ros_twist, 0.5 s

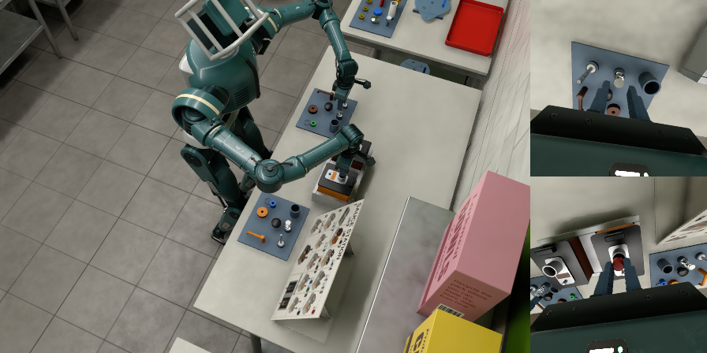R 525 -81 190, 0 0 -100, 1 -100 0, 19. L 402 276 97, 0 0 -100, 0 -100 0, 32. Base. Camera 664 -1018 1679, -22 46 -86, 91 41 -2

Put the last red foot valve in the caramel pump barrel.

right_twist: {linear: {x: -0.001, y: -0.004, z: -0.016}, angular: {x: 0.00, y: 0.00, z: 0.00}}
right_gripper: {position: 0.000}
left_twist: {linear: {x: 0.001, y: -0.004, z: -0.022}, angular: {x: 0.00, y: 0.00, z: 0.00}}
left_gripper: {position: 0.032}
cmd_vel: {linear: {x: 0.000, y: 0.000}, angular: {z: 0.000}}
